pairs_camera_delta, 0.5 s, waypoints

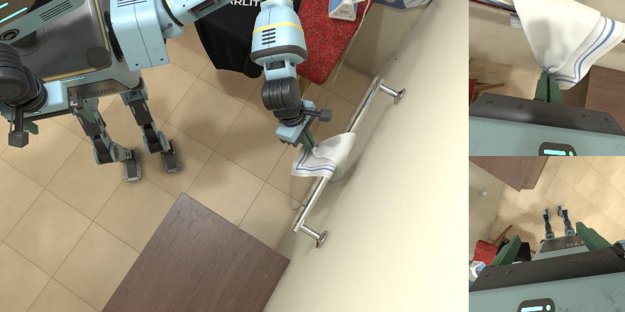R -367 -72 759, 1 28 96, -97 22 -6, 110. L 199 -35 956, 45 50 74, -54 81 -22, 3. Camera 1981, 0 -28 -96

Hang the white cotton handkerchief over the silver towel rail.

L: position x=+13 y=+14 z=+21 rotation rx=+0.7 ry=-1.9 rz=+0.5 grip=+3
